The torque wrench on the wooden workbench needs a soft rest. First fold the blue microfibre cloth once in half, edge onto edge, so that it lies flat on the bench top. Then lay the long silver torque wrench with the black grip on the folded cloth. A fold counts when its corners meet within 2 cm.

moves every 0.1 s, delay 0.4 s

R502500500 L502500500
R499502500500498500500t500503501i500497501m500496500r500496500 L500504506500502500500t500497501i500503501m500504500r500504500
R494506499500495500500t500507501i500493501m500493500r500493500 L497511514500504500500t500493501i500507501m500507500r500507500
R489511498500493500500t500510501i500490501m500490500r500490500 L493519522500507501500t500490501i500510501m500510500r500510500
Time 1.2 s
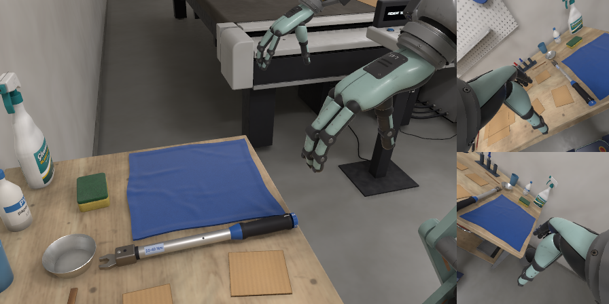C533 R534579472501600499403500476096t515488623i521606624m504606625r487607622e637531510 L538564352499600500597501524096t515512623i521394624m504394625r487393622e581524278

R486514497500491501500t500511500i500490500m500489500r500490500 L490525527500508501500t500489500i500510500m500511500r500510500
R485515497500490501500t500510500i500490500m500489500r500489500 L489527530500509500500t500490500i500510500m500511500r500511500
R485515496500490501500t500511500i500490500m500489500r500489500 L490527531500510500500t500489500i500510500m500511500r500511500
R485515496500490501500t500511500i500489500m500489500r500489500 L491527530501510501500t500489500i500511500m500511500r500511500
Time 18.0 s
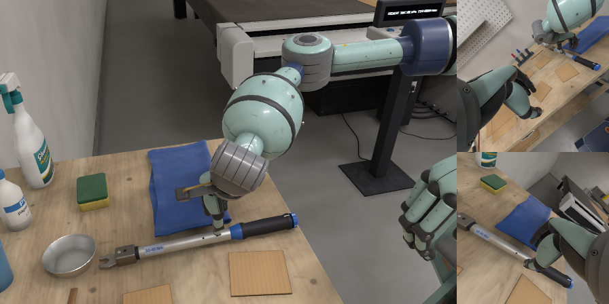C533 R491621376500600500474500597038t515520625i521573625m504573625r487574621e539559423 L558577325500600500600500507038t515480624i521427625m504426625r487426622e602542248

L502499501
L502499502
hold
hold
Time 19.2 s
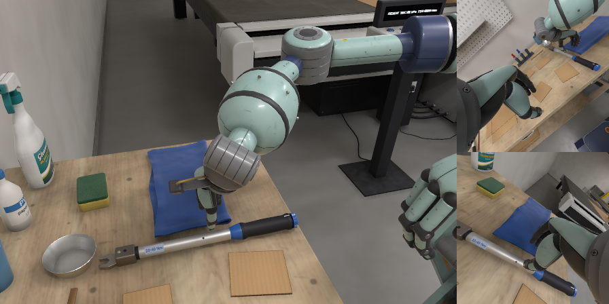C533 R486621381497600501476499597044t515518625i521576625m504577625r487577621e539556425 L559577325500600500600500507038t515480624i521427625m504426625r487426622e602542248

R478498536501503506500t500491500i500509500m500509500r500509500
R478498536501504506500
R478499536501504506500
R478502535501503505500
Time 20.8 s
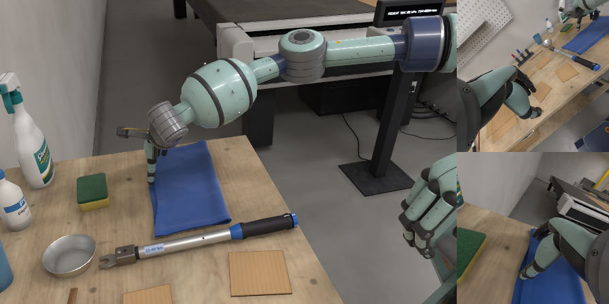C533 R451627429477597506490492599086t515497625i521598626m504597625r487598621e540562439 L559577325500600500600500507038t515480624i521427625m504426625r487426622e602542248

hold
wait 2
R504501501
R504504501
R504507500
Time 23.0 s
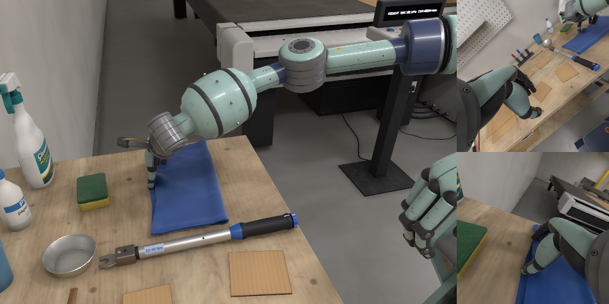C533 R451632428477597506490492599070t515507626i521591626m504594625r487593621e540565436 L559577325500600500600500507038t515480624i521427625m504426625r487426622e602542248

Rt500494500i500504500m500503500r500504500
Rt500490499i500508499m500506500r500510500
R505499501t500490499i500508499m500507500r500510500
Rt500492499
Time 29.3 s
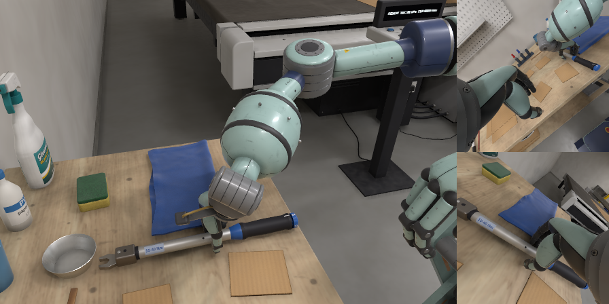C533 R490632375500600500474500597038t515520624i521573625m504574625r487574622e540561420 L559577325500600500600500507038t515480624i521427625m504426625r487426622e602542248

hold
R503499501
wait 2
Rt500501500i500499500m500498500r500498500
Rt500505500i500496500m500495500r500495500
Rm500495500r500495500
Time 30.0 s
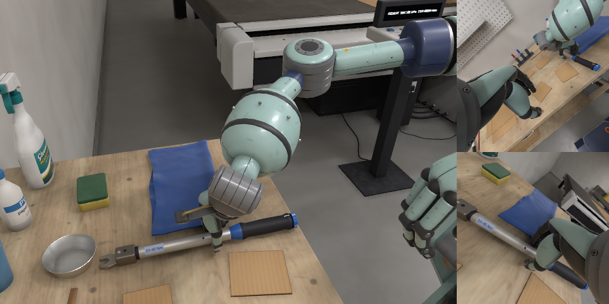C533 R490632376500600500474500597038t515520624i521573625m504574625r487574622e540561420 L559577325500600500600500507038t515480624i521427625m504426625r487426622e602542248

Rt500504500i500496500m500495500r500495500
Rt500504500i500496500m500495500r500495500
Rt500504500i500496500m500495500r500495500
Rt500504500i500496500m500495500r500495500
Rt500504500i500495500m500500499r500495500
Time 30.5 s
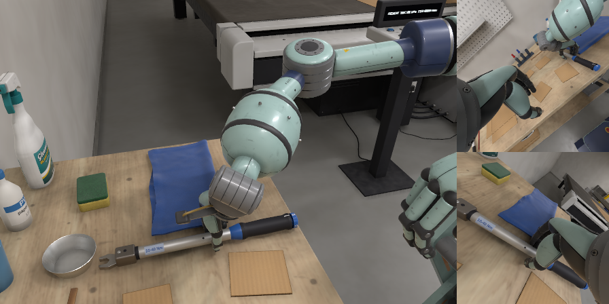C533 R490632376500600500474500597031t515524624i521570625m504569625r487570622e540561420 L559577325500600500600500507038t515480624i521427625m504426625r487426622e602542248

Rt500504500i500495500m500501499r500501500
Rt500499500i500499500m500499500r500499500
Rt501508498i500496499m500496500r500498499
Rt501516494i499490496m500493498r500496499
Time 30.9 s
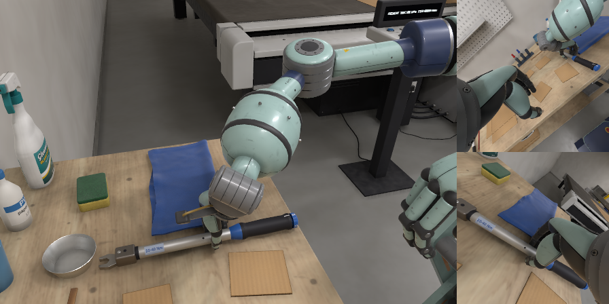C533 R490632376500600500474500597022t515528624i521566625m504565626r487565622e540561420 L559577325500600500600500507038t515480624i521427625m504426625r487426622e602542248

Rt502523492i499487495m500492497r500496499
hold
Rt502522492i500487496m500492497r501496499
hold
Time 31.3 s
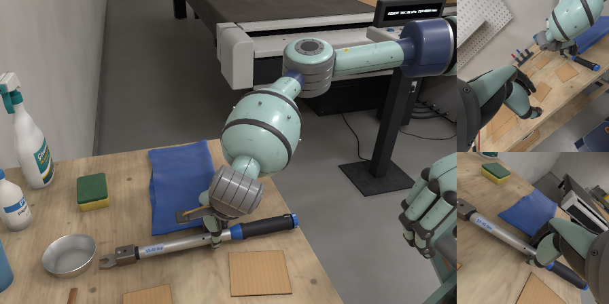C533 R490632376500600500474500597020t515529624i521564626m504564626r487564622e540561420 L559577325500600500600500507038t515480624i521427625m504426625r487426622e602542248

hold
R502493500
R502487500
R502477501
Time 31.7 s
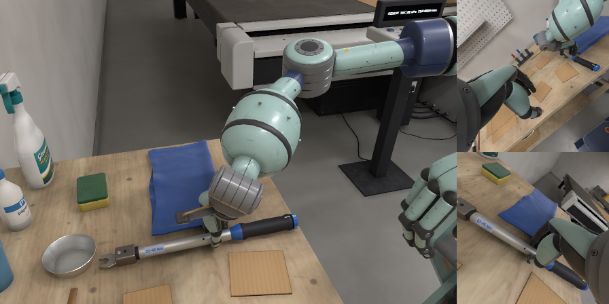C533 R490632376500600500474500597017t515531624i521563625m504563625r487563622e540561420 L559577325500600500600500507038t515480624i521427625m504426625r487426622e602542248

R502469503e500486494
R500463508500497501500e499482500
R498465513500493500500e499484505
R497475516500488500500e499488511
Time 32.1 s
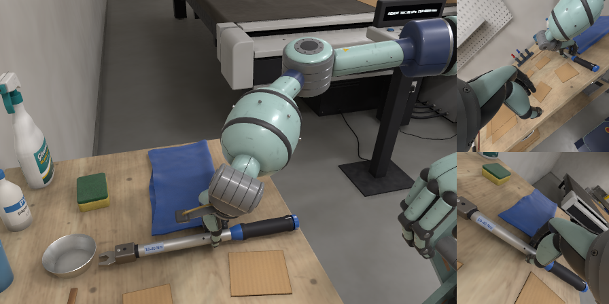C533 R490630376501600500474501597017t516531624i521563625m503562625r488562621e539559421 L558577325500600500600500507038t515480624i521427625m504426625r487426622e602542248

R496486517500484500500e500492515
R495491519500482500500t500521493i499485495m501494498r500499500
R494498521501481500500t501508497m501497500
R493498521501482500500t499486505i500505502m500504503r499501501
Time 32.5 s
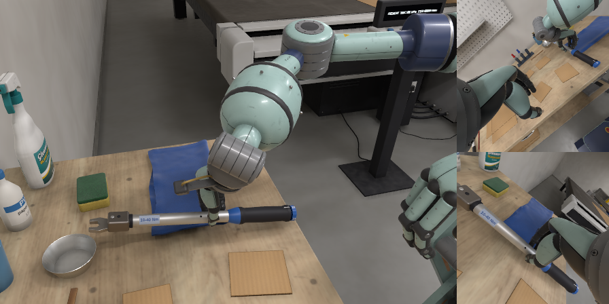C533 R489618378500600500469500595016t516532624i521563625m503562625r488560621e539552425 L559577325500600500600500507038t515480624i521427625m504426625r487426622e602542248

R497499514500489500500t500489505i500502502m500501503r499498501
Rt499493504i500501502m499499502r500497501
Rt500500502i500498501m500496501r500495500
R502499500t500504501i500496500m500495500r500494500 L502500499
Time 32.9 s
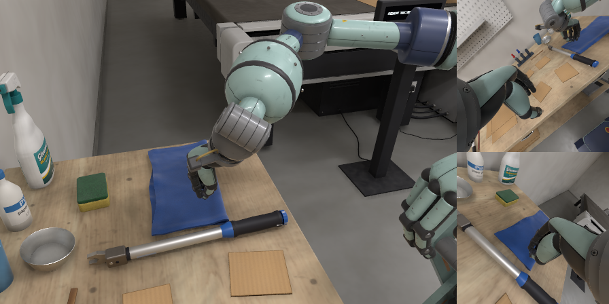C533 R485614386500600500446500584000t515547619i521555623m504555623r488559621e540547438 L559577325500600500600500507038t515480624i521427625m504426625r487426622e602542248

Rt500504500i500495500m500495500r500495500
Rt500505500i500495500
R502500499500501500500t500498500i500502500m500504500r500504500
R503501493500506500500t500493500i500506500m500509500r500508499
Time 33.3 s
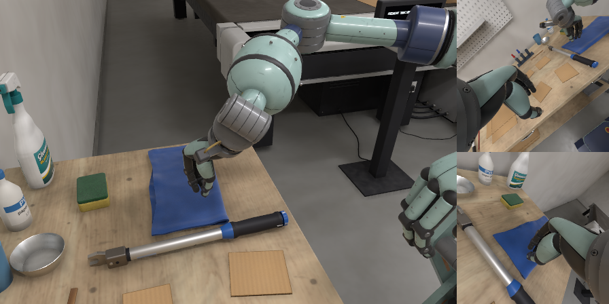C533 R484614390500600500438500578004t515537624i521557626m504555626r488556622e541547443 L559577325500600500600500507038t515480624i521427625m504426625r487426622e602542248

R504503486500512500500t500490500i500511501m500512500
R504506481500516500500t500488500i500511500m500512500r500508500
R504508479500517500500t500488500i500511500m500511500r500510500
R504510480500516500500t500491500i500508499m500508500r500510500
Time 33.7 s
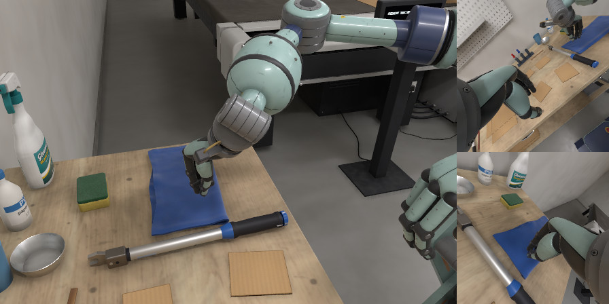C533 R484614390500600500438500578000t515541625i521553626m504551626r487552622e541547443 L559577325500600500600500507038t515480624i521427625m504426625r487426622e602542248

R504512483500513500500m500505500r500508500
R504513486500510500500
R504512491500507500500
R503506496
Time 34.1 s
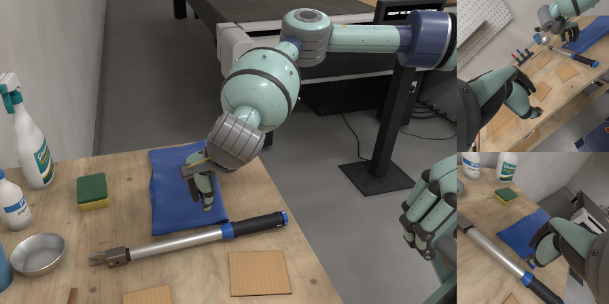C533 R485616382500600500456500590023t515528625i521566626m504566625r487563621e539550431 L559577325500600500600500507038t515480624i521427625m504426625r487426622e602542248

hold
hold
hold
R503506501
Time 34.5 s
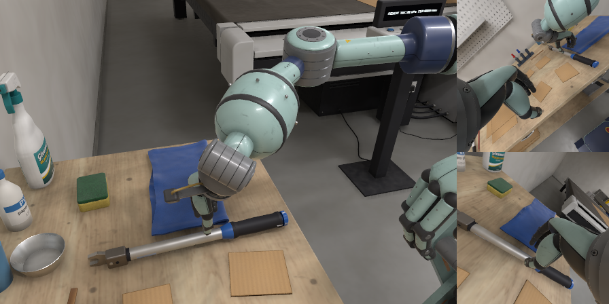C533 R486622376500600500471500596033t515523625i521571625m504571626r487571621e539556420 L559577325500600500600500507038t515480624i521427625m504426625r487426622e602542248

R503514501
R502519501
R502519501e503512483
R503515501e503512485
